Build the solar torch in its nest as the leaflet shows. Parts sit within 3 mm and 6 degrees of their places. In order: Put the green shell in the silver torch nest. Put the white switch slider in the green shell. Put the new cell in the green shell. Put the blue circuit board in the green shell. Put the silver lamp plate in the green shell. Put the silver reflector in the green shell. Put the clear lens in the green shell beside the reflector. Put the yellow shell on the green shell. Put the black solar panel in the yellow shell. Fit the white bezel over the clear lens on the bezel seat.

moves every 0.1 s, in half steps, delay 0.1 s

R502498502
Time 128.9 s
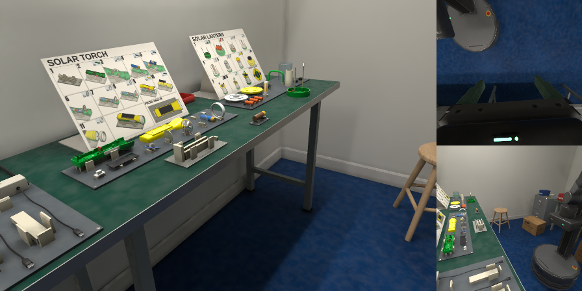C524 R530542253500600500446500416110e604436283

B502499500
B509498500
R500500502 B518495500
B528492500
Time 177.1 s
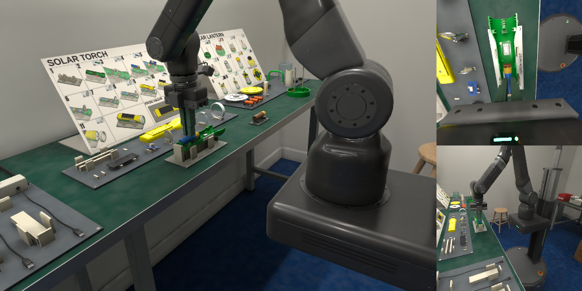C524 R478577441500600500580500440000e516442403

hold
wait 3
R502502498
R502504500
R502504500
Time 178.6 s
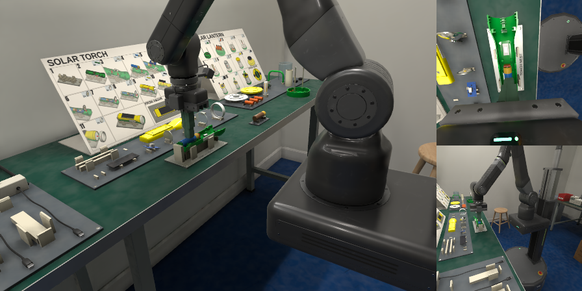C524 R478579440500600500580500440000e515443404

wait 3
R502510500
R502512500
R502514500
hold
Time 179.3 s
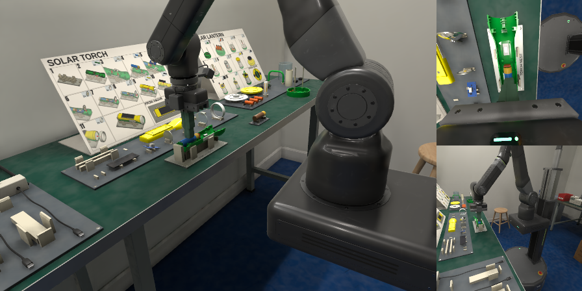C524 R478579441499600500580500440000e515443404

hold
R502506498500500498518
R502498498
R502492498
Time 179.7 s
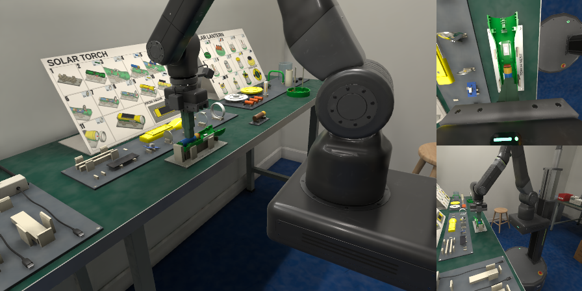C524 R478578440500600500580500440000e515443404

R502484498
R500478500
R494478502498500502500
R475478515492500508500
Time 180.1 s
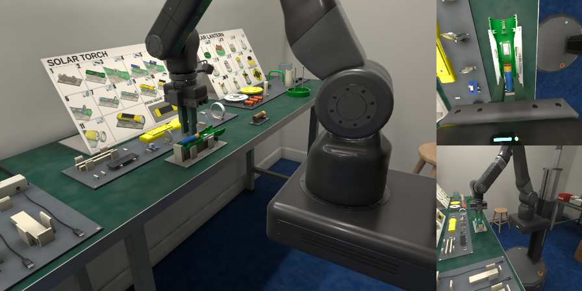C524 R478575440500600500580500440018e517442403

R456480527483500511500
R440494534477500517500
R430510534473498520500
R428524532471498522500
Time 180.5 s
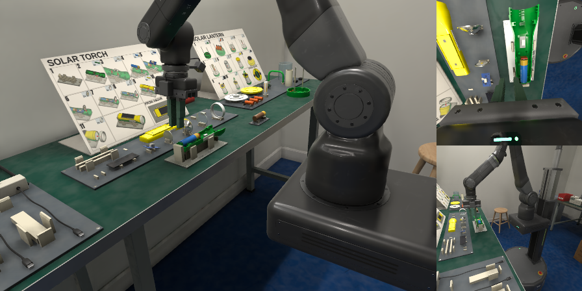C524 R465573447489598484581500441018e513446411

R432530528473500522500
R447530521481500517500
R463526512489500509500
R476520503494500506500
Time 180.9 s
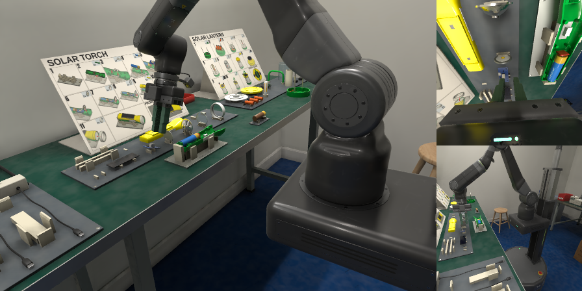C524 R454579452478593470581500441018e507453421

R484518499498500502500
R492514498
R494510496
R496510496
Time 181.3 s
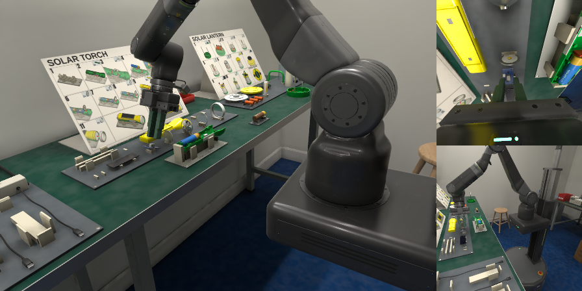C524 R451583452477592468581500441018e503457424

R496510496
R498508496
R500506498
R500506498
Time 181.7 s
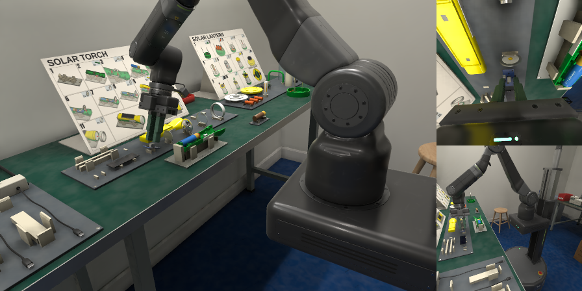C524 R450585451477592468581500441018e501458424

R500504498
hold
R502500500
hold
hold
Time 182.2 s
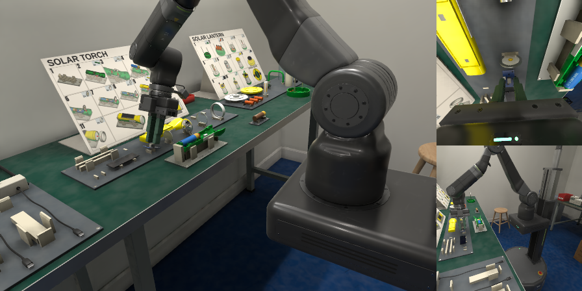C524 R450586451477592468581500441018e501459424

R500500498
R500502496
R500504496
R498504496
R498504498
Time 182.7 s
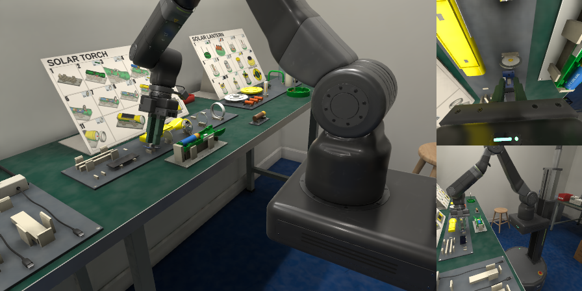C524 R450587451477592468581500441018e500459425

R498504498
R500502496
R500502496
hold
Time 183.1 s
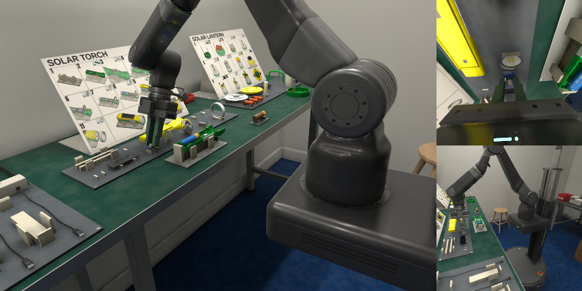C524 R449588450477592468581500441018e499460425

hold
R502500500500500500494
hold
hold
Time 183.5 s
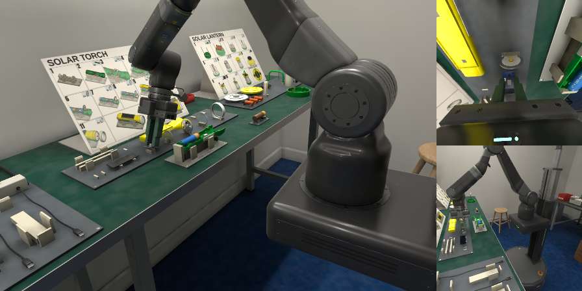C524 R449588450477592468581500441018e499460425

hold
hold
hold
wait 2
R502500498500500500496
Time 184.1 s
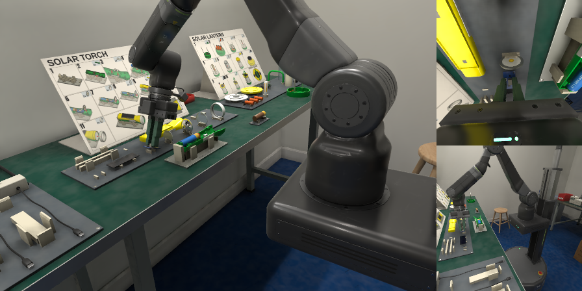C524 R449588450477592468581500441012e499460425

hold
R500500498500500500497
hold
hold
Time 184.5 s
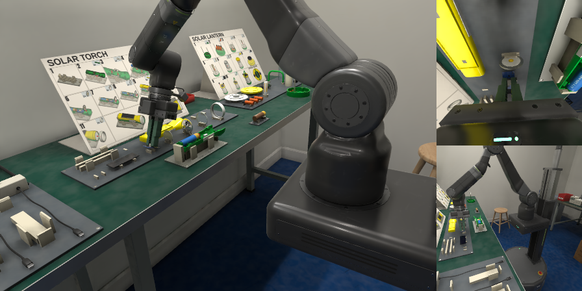C524 R449588450477592468581500441007e499460425

hold
R502496498
R502494498
R500488500
R500482502
R502476500
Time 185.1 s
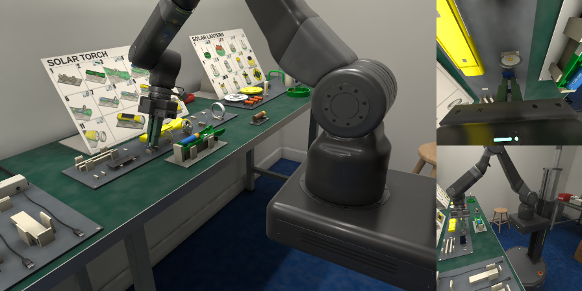C524 R449587450477592468581500441007e500459424

R506470500502500500500
R514458501508500496500
R524452501515500491500
R540462500517500489500
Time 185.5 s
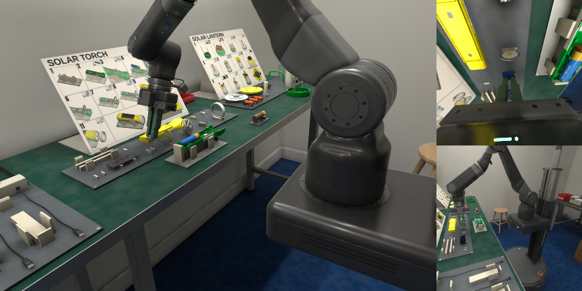C524 R451579451479594472581501441007e505453419

R556480503517500487500
R578490509519500485500
R596492510521500485500
R604492510519502485500
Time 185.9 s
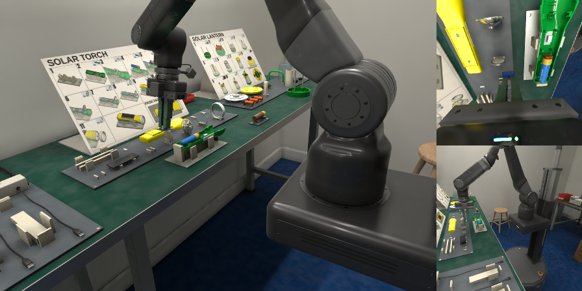C524 R465575452488598485581501441007e513446413

R600494510519502485500
R580498505515500487500
R556502497511500491500
R536510494506500494500
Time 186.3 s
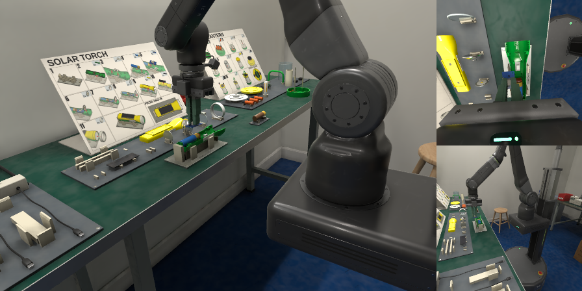C524 R482574454497600496581500441007e519443411

R520518493504500496500
R510520495
R504516496502500498500
R502510498
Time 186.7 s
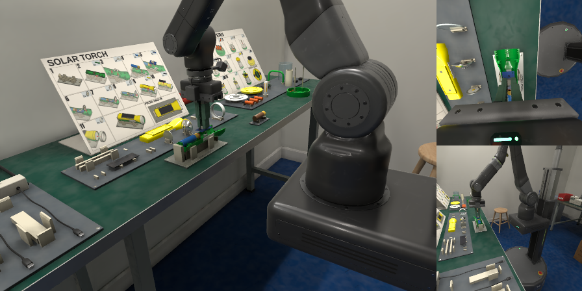C524 R487577453500600499580500441007e519443410

R502508498
hold
R500502500
hold
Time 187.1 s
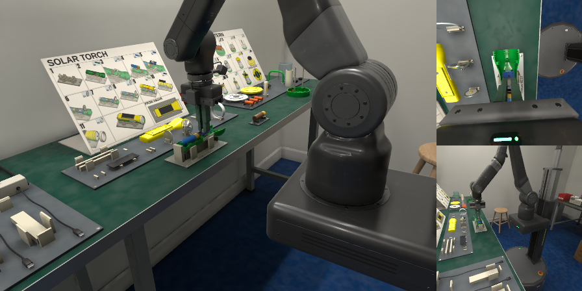C524 R488579453500600500580500441007e518443411

hold
R502500498
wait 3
R500500498
R500502500
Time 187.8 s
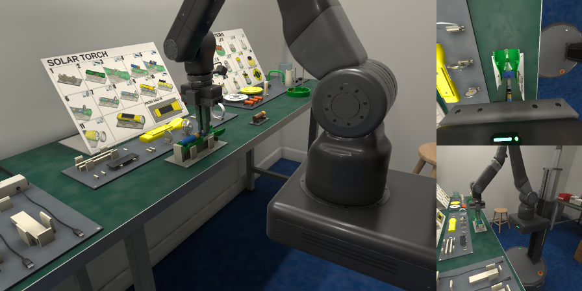C524 R487580453500600500580500441007e517444411

hold
R502502498
hold
R502502498
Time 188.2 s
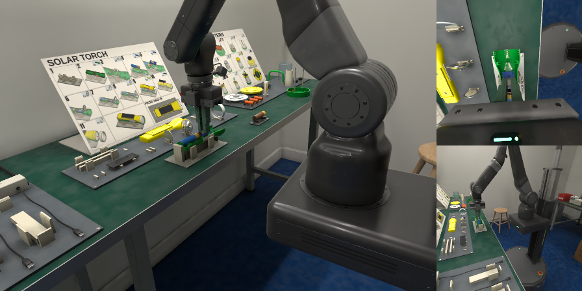C524 R487580453500600500580500441007e517444412

hold
R502502500
R502502500
R500502498
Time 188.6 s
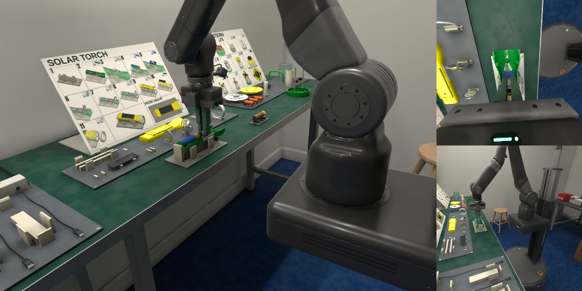C524 R488581453500600500580500441007e517444412

R500502498
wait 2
R502502500
R502504500
R502506498
hold
R502508498
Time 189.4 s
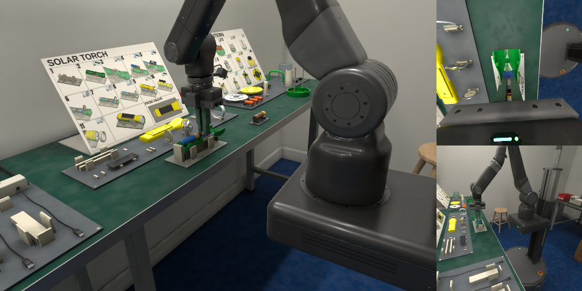C524 R487581453500600500580500441007e516444412

hold
R502510500
hold
hold
R500506500
R500504500
R500502500
hold
R502498500
R502496500
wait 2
